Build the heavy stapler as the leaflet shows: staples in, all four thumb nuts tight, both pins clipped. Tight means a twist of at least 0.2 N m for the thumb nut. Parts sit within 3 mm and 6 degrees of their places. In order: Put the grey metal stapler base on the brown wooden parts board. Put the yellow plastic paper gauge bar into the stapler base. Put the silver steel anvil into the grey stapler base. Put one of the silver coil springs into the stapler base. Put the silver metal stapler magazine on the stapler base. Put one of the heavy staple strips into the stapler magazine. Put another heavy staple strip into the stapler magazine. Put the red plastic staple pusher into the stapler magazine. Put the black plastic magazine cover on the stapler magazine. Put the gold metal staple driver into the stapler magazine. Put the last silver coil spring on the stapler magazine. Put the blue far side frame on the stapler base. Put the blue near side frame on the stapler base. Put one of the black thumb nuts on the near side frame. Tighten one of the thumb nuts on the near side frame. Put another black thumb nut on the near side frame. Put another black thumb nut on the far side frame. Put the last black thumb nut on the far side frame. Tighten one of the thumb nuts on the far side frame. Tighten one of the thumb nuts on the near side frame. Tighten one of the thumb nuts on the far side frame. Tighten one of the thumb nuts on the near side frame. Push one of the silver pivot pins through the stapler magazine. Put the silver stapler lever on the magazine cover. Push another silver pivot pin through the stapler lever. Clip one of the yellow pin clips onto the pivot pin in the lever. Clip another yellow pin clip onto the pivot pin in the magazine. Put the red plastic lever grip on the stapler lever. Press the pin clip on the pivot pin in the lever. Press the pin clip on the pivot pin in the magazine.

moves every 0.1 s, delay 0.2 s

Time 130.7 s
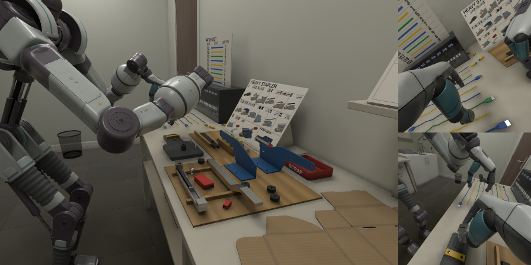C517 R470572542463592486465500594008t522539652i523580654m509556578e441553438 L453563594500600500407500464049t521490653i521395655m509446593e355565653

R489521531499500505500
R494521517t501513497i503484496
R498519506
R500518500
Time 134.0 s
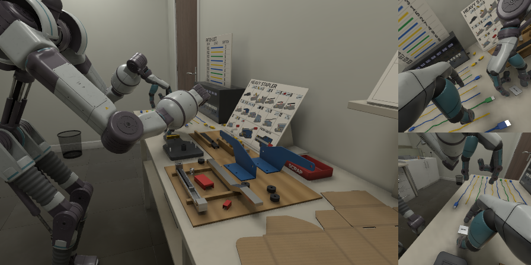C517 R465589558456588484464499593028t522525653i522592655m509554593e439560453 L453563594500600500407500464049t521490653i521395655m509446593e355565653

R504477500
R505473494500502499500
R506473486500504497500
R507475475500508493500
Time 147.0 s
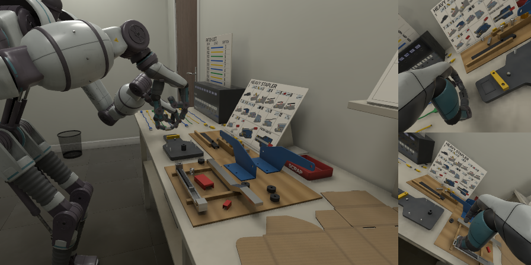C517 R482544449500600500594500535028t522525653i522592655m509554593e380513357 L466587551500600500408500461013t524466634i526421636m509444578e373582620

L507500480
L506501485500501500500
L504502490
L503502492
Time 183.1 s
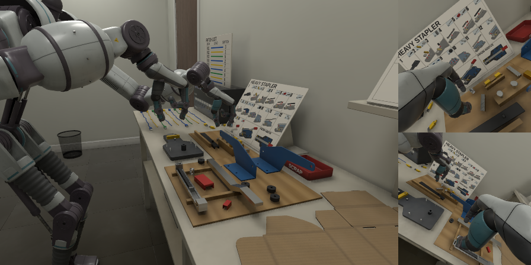C517 R482544449500600500594500535028t522525653i522592655m509554593e380513357 L533573532499600500403499477019t521469653i523415655m509446593e425556600

L517513498
L513511498
L508507498
L504503499
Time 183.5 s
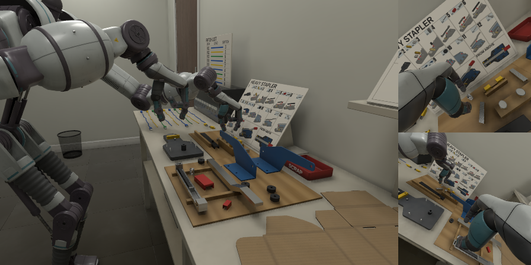C517 R482544449500600500594500535028t522525653i522592655m509554593e380513357 L540579532499600500403499478019t521469653i523415655m509446593e428554597

L501501500
hold
hold
hold
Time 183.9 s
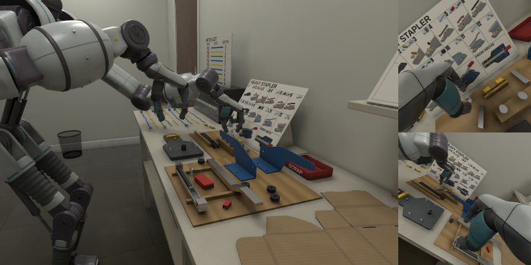C517 R482544449500600500594500535028t522525653i522592655m509554593e380513357 L542580531500600500403500478019t521469653i523415655m509446593e429554596

L500501501
L500503501
L501505502
L501507502
L502508502
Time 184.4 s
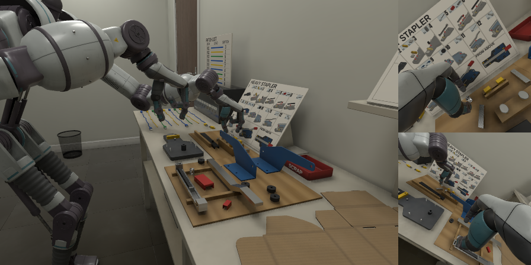C517 R482544449500600500594500535028t522525653i522592655m509554593e380513357 L542581531500600500403500477019t521469653i523415655m509446593e428554596

L501509502
L501508501
L500508501
L500506500
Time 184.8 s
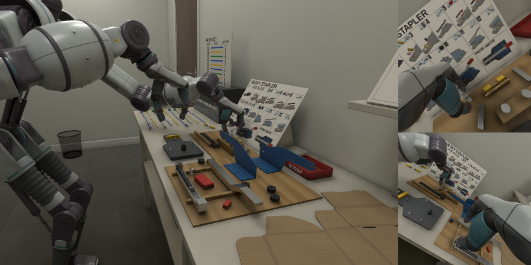C517 R482544449500600500594500535028t522525653i522592655m509554593e380513357 L543584532500600500403500478019t521469653i523415655m509446593e428555596

L500505500
hold
hold
hold
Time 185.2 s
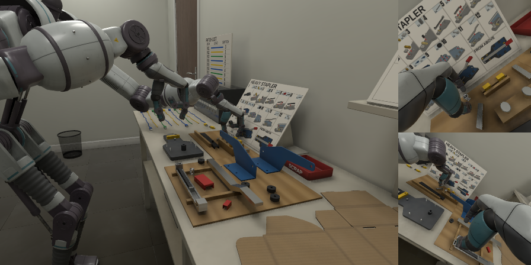C517 R482544449500600500594500535028t522525653i522592655m509554593e380513357 L543586532500600500403500477019t521469653i523415655m509446593e427555596

Lt500498500i500501500
Lt500495500i500504500
hold
Lt500496500i500504500
Lt500496500i500504500
Li500504500
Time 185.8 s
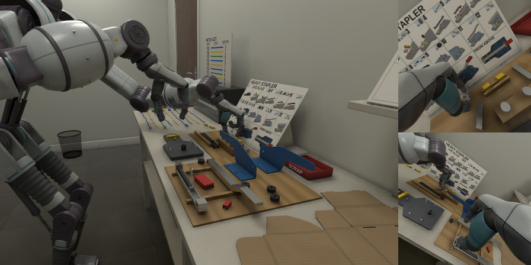C517 R482544449500600500594500535028t522525653i522592655m509554593e380513357 L543586532500600500403500477013t521465653i523418655m509446593e427555596

Lt500497500i500504500
Lt500496500i500504500
Li501504500
Lt500496500i501504500
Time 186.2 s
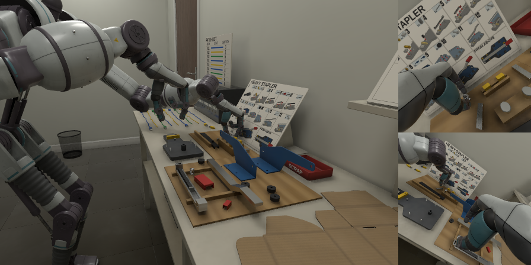C517 R482544449500600500594500535028t522525653i522592655m509554593e380513357 L543586532500600500403500477007t521462653i523423655m509446593e427555596

Lt500496500i501504500
Lt500499500i500501500
Lt500495498i500505498m500500498
Lt501491497i501509497m500501496
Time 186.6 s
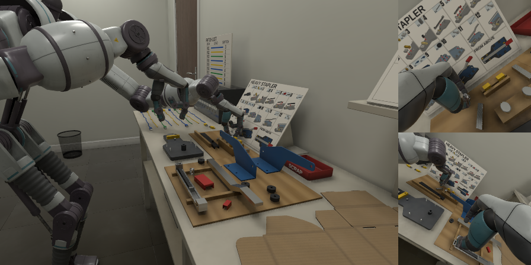C517 R482544449500600500594500535028t522525653i522592655m509554593e380513357 L543586532500600500403500477002t521459653i524426655m509446593e427555596

Lt501489496i501511496
Li502510497m500500496
Lt502490497m500500496
Lm500500496
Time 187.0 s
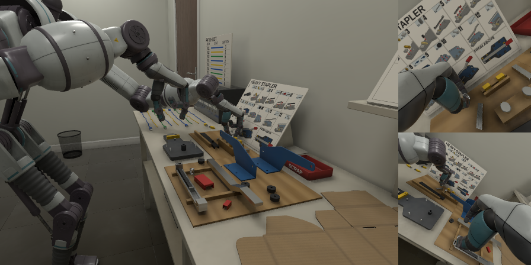C517 R482544449500600500594500535028t522525653i522592655m509554593e380513357 L543586532500600500403500477000t521457652i524427654m509447589e427555596

Li501510497m500500496
hold
L500499500m500500496
L500497500
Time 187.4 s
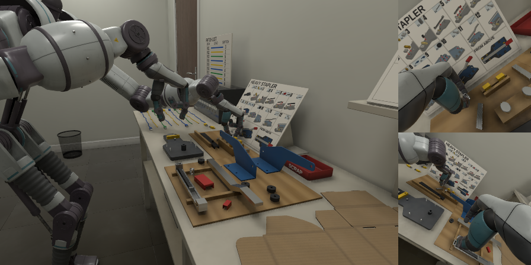C517 R482544449500600500594500535028t522525653i522592655m509554593e380513357 L543586532500600500403500477000t521457652i524427654m509446584e427555596

L500494499m500500497
L500490499m500499498
L500487499
L500485500
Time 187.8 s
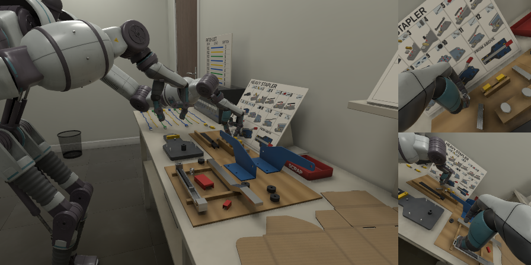C517 R482544449500600500594500535028t522525653i522592655m509554593e380513357 L543585532500600500403500478000t521457652i524427654m509446581e427555596

L500488500t503490498m500499499
L500492501
L500496500
hold
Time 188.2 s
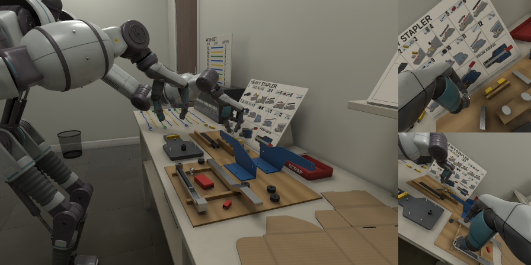C517 R482544449500600500594500535028t522525653i522592655m509554593e380513357 L543579532500600500403500478001t521457653i524427654m509445579e428554596

hold
hold
L495496500
L488493499e497501507
L476489496
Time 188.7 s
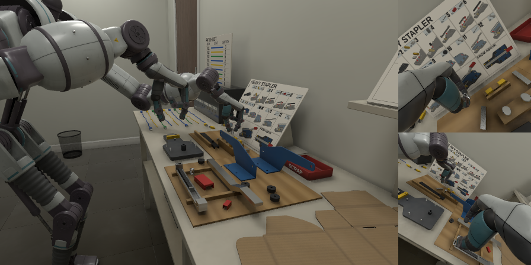C517 R482544449500600500594500535028t522525653i522592655m509554593e380513357 L543579532500600500403500477001t521457653i524427654m509444579e429553596

L465488494
L457491490
L454496490e483515509
L453500490
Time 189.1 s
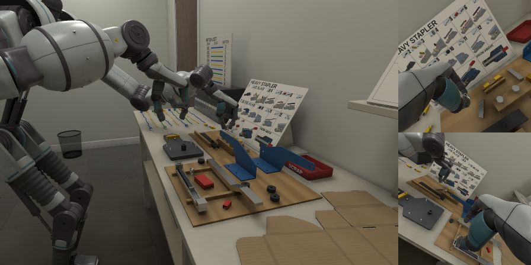C517 R482544449500600500594500535028t522525653i522592655m509554593e380513357 L534575531501600500403501477001t521457653i524427654m509444579e426556599

L453501491
L453502491
L453501491e482513506
L453501490
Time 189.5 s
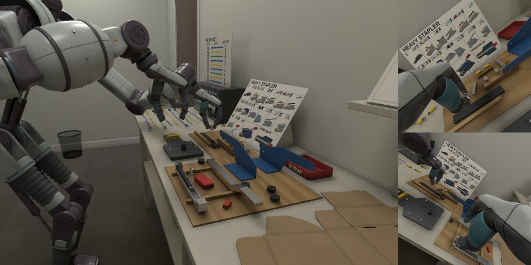C517 R482544449500600500594500535028t522525653i522592655m509554593e380513357 L515574527501600500403501477001t521457653i524427654m509444579e418563603

L453502490
L453503490
L453503490e483512502
L457504492
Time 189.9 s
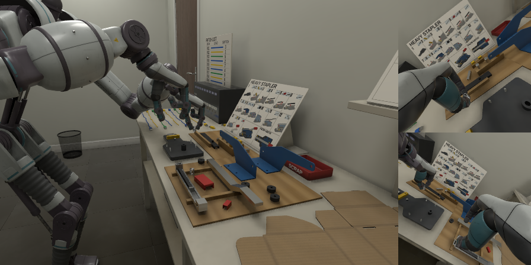C517 R482544449500600500594500535028t522525653i522592655m509554593e380513357 L496574524501600499403501477001t522457653i524427654m509444579e410568605

L464506495
L478510497
L492511499
L499510500
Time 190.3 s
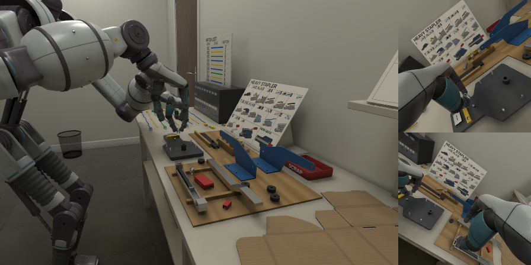C517 R482543449500600500594500535028t522525653i522592655m509554593e380513357 L479576521501600500403501477001t522457653i524427654m509444579e403573606

L500507500
L500503500
L500501500
hold
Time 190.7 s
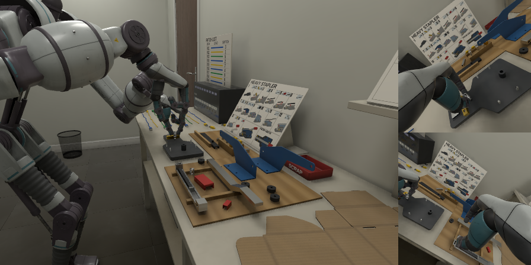C517 R482544449500600500594500535028t522525653i522592655m509554593e380513357 L477579521500600500403500477001t522457653i524427654m509444579e400575606

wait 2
L499501499
L499502499
L499503499
L500503500
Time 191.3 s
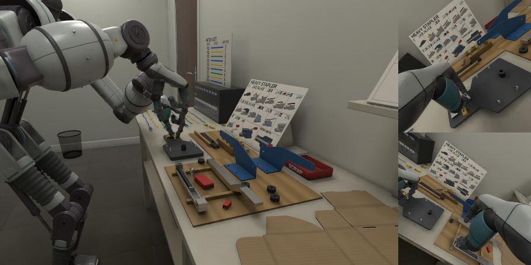C517 R482544449500600500594500535028t522525653i522592655m509554593e380513357 L476580521500600500403500477001t522457653i524427654m509444579e400575606

L500504500
L500505500
L499505500
L499504500
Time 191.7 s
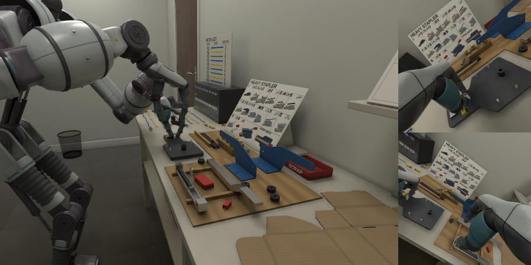C517 R482544449500600500594500535028t522525653i522592655m509554593e380513357 L476581521500600500403500477001t522457653i524427654m509444579e399575606

L500504500
hold
L500503500
L500501500
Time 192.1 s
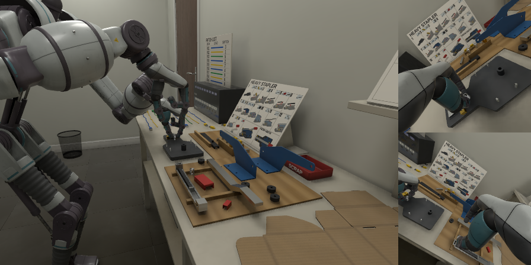C517 R482544449500600500594500535028t522525653i522592655m509554593e380513357 L476583521500600500403500477001t522457653i524427655m509444579e398576606

hold
hold
hold
Lt501495499i501505499
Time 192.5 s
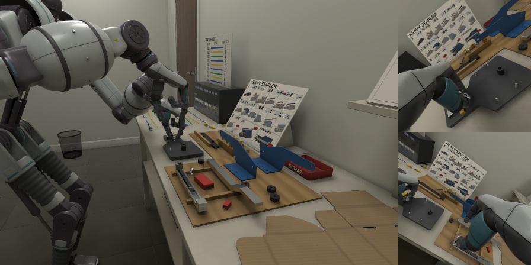C517 R482544449500600500594500535028t522525653i522592655m509554593e380513357 L476583521500600500403500477001t522457653i524427654m509444579e398576606

Lt500499500i500500501
Lt500501500i500499500
hold
Lt500501500i500499499
Lt501501500
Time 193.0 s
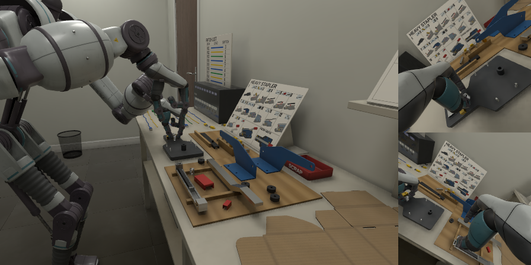C517 R482544449500600500594500535028t522525653i522592655m509554593e380513357 L476583521500600500403500477003t522458653i524426655m509444579e398576606

Lt500505500i499495500m500500501
Lt500509500i499491500m500499504
Lt500509500i499491500m500501505
Lt500506500i499494500m500501509
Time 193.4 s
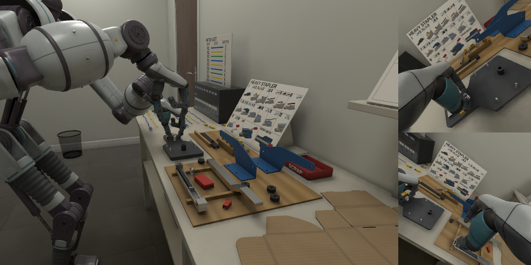C517 R482544449500600500594500535028t522525653i522592655m509554593e380513357 L476583521500600500403500477008t522461653i524423655m509444579e398576606

Lm500501506
Lm500499505
Lm500500503
hold
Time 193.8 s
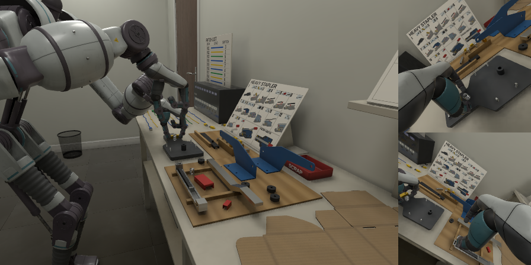C517 R482544449500600500594500535028t522525653i522592655m509554593e380513357 L476583521500600500403500477018t521469653i523415655m509445588e398576606

Lm499500502
Lm499500502
Lm500500502
Lm500500502
L500497500e503497502
L500493500
L500487501
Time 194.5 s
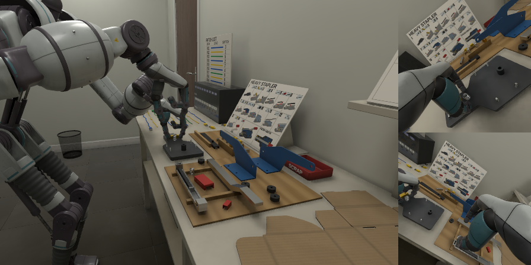C517 R482544449500600500594500535028t522525653i522592655m509554593e380513357 L476583521500600500403500477018t521469653i523415655m509446592e398576606

L501482501
L506478508500501500500
L512478517
L520481529500502500500e509487520
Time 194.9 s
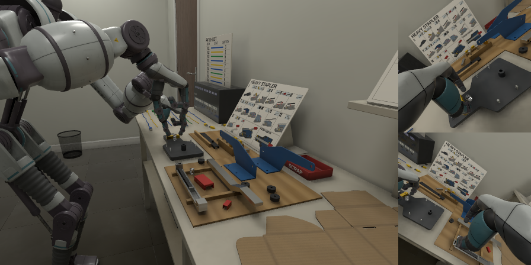C517 R482544449500600500594500535028t522525653i522592655m509554593e380513357 L476579521500600500403500477019t521469653i523415655m508445593e400574606

L524485535500502500500
L526486538500503500500
L525486538
L525485538500503500500e503484526
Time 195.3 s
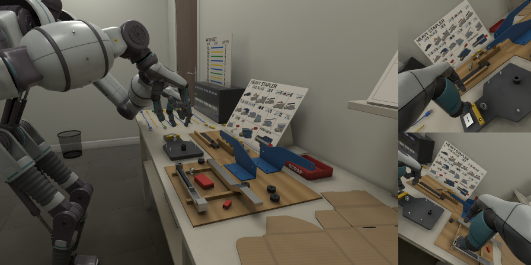C517 R482544449500600500594500535028t522525653i522592655m509554593e380513357 L484571531500600500402500480019t521469653i523415655m508445593e404570613

L525485537
L524486536500502500500
L522487533499502500500
L517490526500502500500
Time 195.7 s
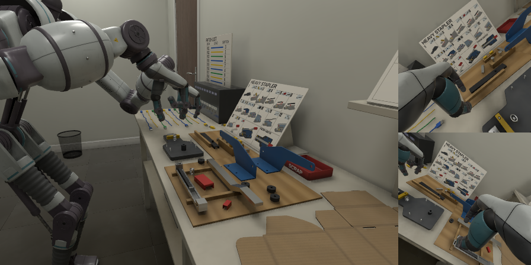C517 R482543449500600500594500535028t522525653i522592655m509554593e380513357 L494565546500600500401500484019t521469653i523415655m508445593e405564623

L511493517
L505496508
L502498503500500499500
L500500500
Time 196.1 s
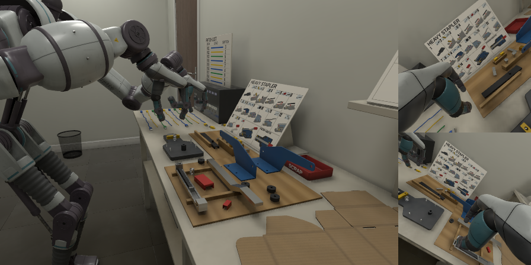C517 R482544449500600500594500535028t522525653i522592655m509554593e380513357 L501561557499600500401499486019t521469653i523415655m508445593e406560628

hold
hold
Rt500499500i500502500m500500501
Rt499491502i501511502m499501514
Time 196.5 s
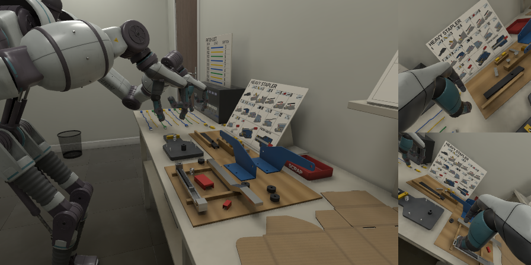C517 R482544449500600500594500535028t522525653i522592655m509554593e380513357 L502560557500600500401500486019t521469653i523415655m508445593e406559629

Rt499477502i500524501m498512538
Rt500467500i503527500m497547556
Rt501472497i504523498m498572546
Rt501482496i507516497m499564523
Rm500531504
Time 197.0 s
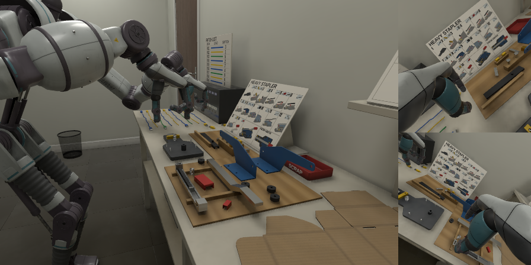C517 R482544449500600500594500535065t521504656i523614657m507566631e380513357 L502560557500600500401500486019t521469653i523415655m508445593e406559629

Rm500512499
hold
hold
hold
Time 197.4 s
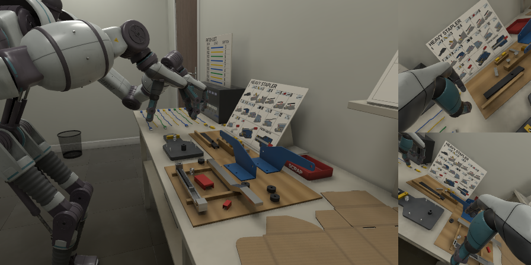C517 R482544449500600500594500535119t522486652i529628654m506626654e380513357 L502560557500600500401500486019t521469653i523415655m508445593e406559629

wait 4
R501502497t500508502i500497501m500497501
R503505493t500511502i500494501m500494501
R506511485500501500500t500514501i500491500m500490500
R508515479t499513501i500491500m500489500
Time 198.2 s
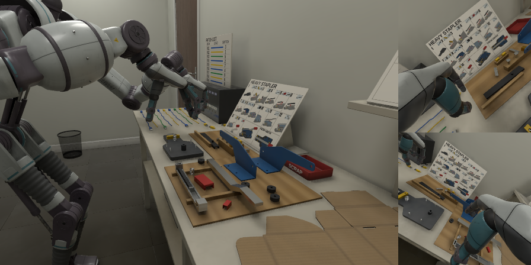C517 R482544449500600500594500535119t522487652i530628654m506630654e380513357 L502560557500600500401500486019t521469653i523415655m508445593e406559629

R510519474t499511500m500489500
R512521472500501500500t500510500i500495499m500490500
R512523471t500510500i500493500m500489500
R512524472t500511500i500490500m500489500
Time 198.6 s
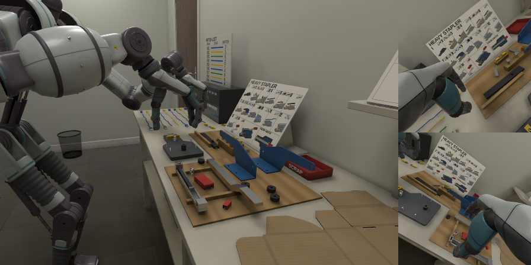C517 R485549441500600500594500535093t521504654i529617655m506617655e376513356 L502560557500600500401500486019t521469653i523415655m508445593e406559629

R512525472t500510500i500489500m500489500
R512525471499501500500t500508500i500490500m500489500
R512523470t500508500i500490500m500489500
R512522471500502499500t500508500i500490500m500488500
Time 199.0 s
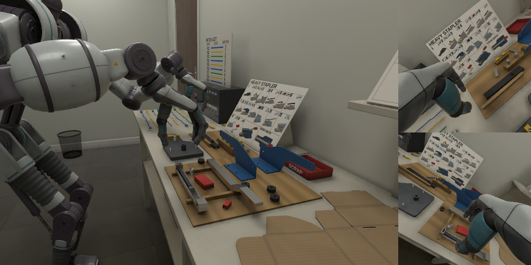C517 R490559429500600501594500534069t521516654i529606655m506604655e371516357 L502560557500600500401500486019t521469653i523415655m508445593e406559629

R509522476t500508500i500489500m500489500
R506523482t500503500i500489500m500495500
R504521490t500503500i500494500m500497500
R502520497t500500499i500499500
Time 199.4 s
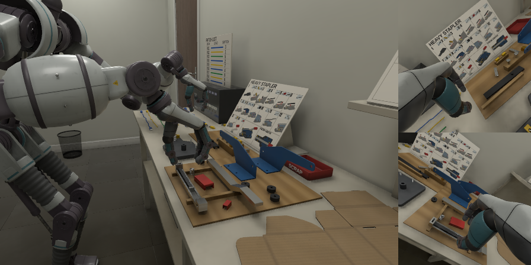C517 R494568418500600501595500532046t521525654i529594655m506590655e368519357 L502560557500600500401500486019t521469653i523415655m508445593e406559629

R501517499t500506499i500497499m500497499
R501515500t500501500i500498500m500499500
R500510500t500502500i500497500m500499500
R500507500t501506499i500495499m500498499
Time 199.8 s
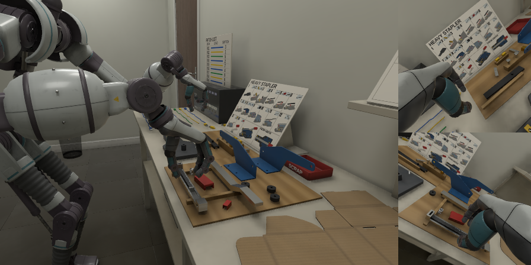C517 R495577415500600501595500532039t521528653i529588655m506587655e367522358 L502560557500600500401500486019t521469653i523415655m508445593e406559629

Rt500501500i501500500m500501500
Rt500499500m500501500
hold
hold
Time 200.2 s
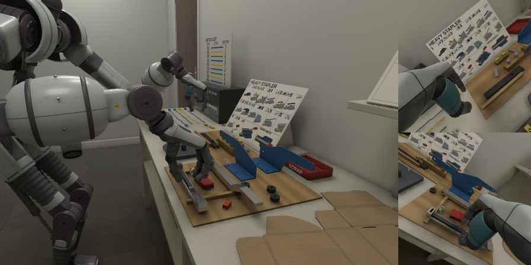C517 R495580415500600500595500532031t522533653i529583654m506585654e367524359 L502560557500600500401500486019t521469653i523415655m508445593e406559629

R500502500
R500503500
R500506500
R500508500
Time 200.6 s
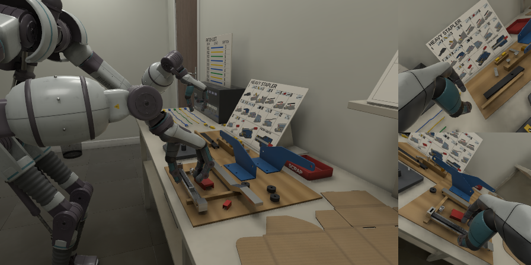C517 R495580415500600500595500532036t521530653i530586655m506586654e367524359 L502560557500600500401500486019t521469653i523415655m508445593e406559629

R500509500
R500509501
R500509501
R500509501
